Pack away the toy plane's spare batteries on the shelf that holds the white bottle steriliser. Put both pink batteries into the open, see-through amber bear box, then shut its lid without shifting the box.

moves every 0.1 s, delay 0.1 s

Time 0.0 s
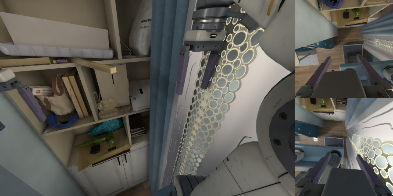C531 R530533319500600500593500537080e529508256 L410553304500600500593500538080e442507240

hold
R500502500 L500502500
R500507500e500507500 L500507500e500507500
R500515500e500516500 L500515500e500516500
R500524500e500524500 L500524500e500524500
R500532500e500529498 L500532500e500528499
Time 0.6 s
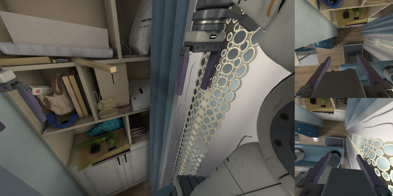C531 R530535319500600500593500537080e529509256 L409554304500600500593500538080e442507240

R500535500e500530497 L500535500e501529499
R500534500e500530497 L500534500e501529499
R500531500e500529499 L500531500e500529499
R500529500e500529500 L500529500e500529500
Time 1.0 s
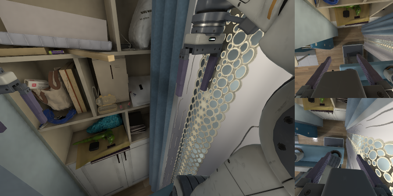C531 R528541320500600500593500537080e527515257 L408561306500600500593500538080e441513241

R500528500e500529500 L500528500e500529500
R500527500e500529501 L500527500e500529500
R500528500e500529501 L500527500e500529500
R500528500e500529500 L500528500e500529500
